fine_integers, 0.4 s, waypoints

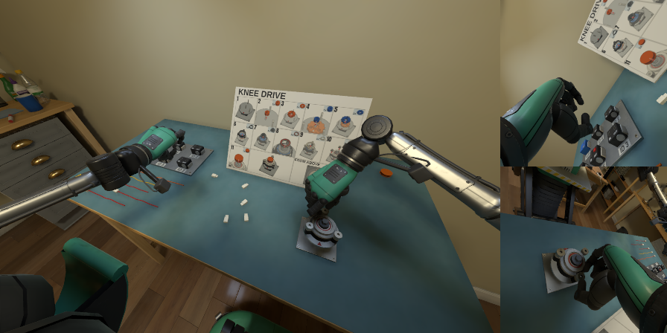R 420 -32 69, -1 0 -100, -76 65 0, 8, tips 17 30 106, 18 62 108, 6 43 71, -10 40 63, -21 39 57. L 458 436 140, 62 34 -71, -78 24 -57, 9, tips 18 -30 107, 18 -64 108, 6 -44 74, -10 -40 66, -21 -39 59. Base. Head 22 36. Camera 136 34 453, 67 30 -68, 37 -93 -5
41951,-3179,6875,13040,-28486,11,759,1744,2989,10641,1829,6152,10758,627,4346,7107,-1031,4023,6311,-2123,3896,5746,45810,43619,13971,-15599,17766,-2195,890,1762,-2993,10666,1756,-6390,10804,574,-4376,7407,-1023,-4033,6609,-2150,-3885,5940,0,0,0,3839,6270

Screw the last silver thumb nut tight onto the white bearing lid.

41878,-3544,6838,2717,-31209,123,0,1965,4916,9726,2113,4564,9898,628,4352,6813,-1029,4036,6041,-2076,3963,5551,45716,43509,14074,-15581,17758,-2201,870,1819,-2981,10659,1758,-6414,10797,570,-4381,7421,-1043,-4051,6549,-2120,-3886,5907,-8,-4,2,3832,6270
